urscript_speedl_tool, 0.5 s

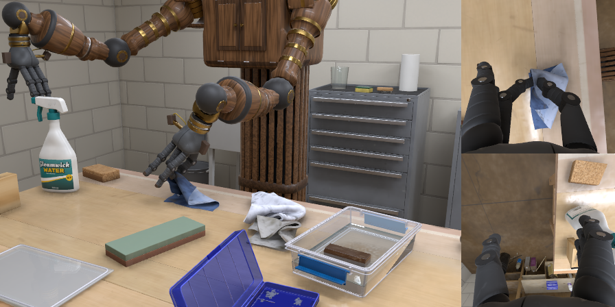R -616 181 1420, 0 100 0, 86 0 -51, 126, tips 0 -75 145, 23 74 147, 0 74 147, -23 74 147. L -146 360 1200, -42 88 22, 63 11 77, 0, tips 0 6 145, 23 -83 144, 0 -10 146, -23 -78 145. Camera 436, 0 25 97, 100 1 0

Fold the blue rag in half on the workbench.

speedl(in_tool([0.000, 0.000, 0.000, 0.00, 0.00, 0.00]), a=5) # right
rq_move(0) # right
set_thumb([0.000, 0.000, 0.000]) # right
set_index([0.000, 0.000, 0.000]) # right
set_middle([0.000, 0.000, 0.000]) # right
set_ring([0.000, 0.000, 0.000]) # right
speedl(in_tool([0.000, 0.000, 0.000, 0.00, 0.00, 0.00]), a=5) # left
rq_move(255) # left
set_thumb([0.000, 0.000, 0.000]) # left
set_index([0.000, 0.000, 0.000]) # left
set_middle([0.000, 0.000, 0.000]) # left
set_ring([0.000, 0.000, 0.000]) # left
